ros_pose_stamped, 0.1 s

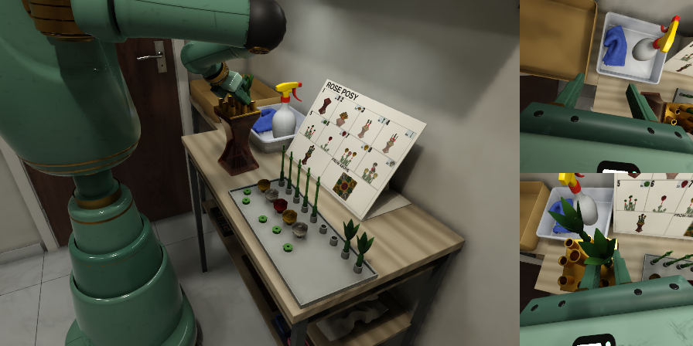R 449 -69 1054, 68 16 -71, 25 -97 2, 21. L 566 262 1162, 38 -4 -93, -12 -99 0, 70. Base. Camera -7 -906 1393, 45 72 -53, 85 -52 1
right_pose: {position: {x: 0.4493, y: -0.0689, z: 1.0538}, orientation: {x: -0.918, y: -0.120, z: -0.376, w: 0.040}}
right_gripper: {position: 0.0208}
left_pose: {position: {x: 0.5658, y: 0.2615, z: 1.1616}, orientation: {x: 0.979, y: -0.058, z: 0.193, w: 0.011}}
left_gripper: {position: 0.0703}
base: {forward: 0.0000, left: 0.0000, turn_left: 0.000}

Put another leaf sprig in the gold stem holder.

right_pose: {position: {x: 0.4287, y: -0.0746, z: 1.0754}, orientation: {x: -0.918, y: -0.119, z: -0.376, w: 0.040}}
left_pose: {position: {x: 0.5657, y: 0.2615, z: 1.1617}, orientation: {x: 0.979, y: -0.058, z: 0.193, w: 0.011}}
base: {forward: 0.0002, left: 0.0001, turn_left: 0.000}
